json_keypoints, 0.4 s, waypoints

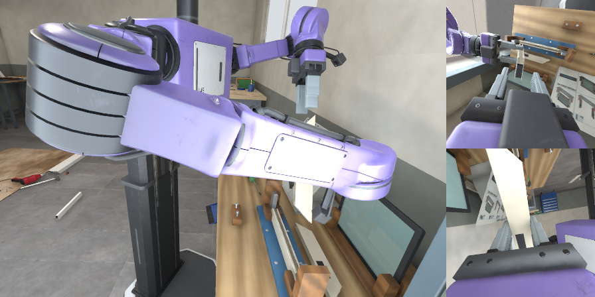R 432 -90 278, -34 84 -42, -93 -37 0, 39. L 406 -25 407, 16 -39 -91, -35 84 -42, 50. Base. Camera 429 -604 496, -35 86 -37, 92 40 5
{"right": {"points": [472.2, -190.8, 328.8, 459.2, -78.8, 278.1, 404.1, -101.0, 278.0]}, "left": {"points": [387.3, 22.6, 515.5, 394.2, 4.7, 392.0, 418.5, -53.9, 421.7]}, "base": [0.0, 0.0, 0.000]}

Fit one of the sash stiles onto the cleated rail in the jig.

{"right": {"points": [472.0, -190.7, 329.1, 454.4, -80.5, 278.4, 408.4, -99.1, 278.3]}, "left": {"points": [400.3, -15.2, 437.6, 407.1, -33.2, 314.1, 430.8, -92.0, 343.8]}, "base": [0.0, 0.0, 0.001]}
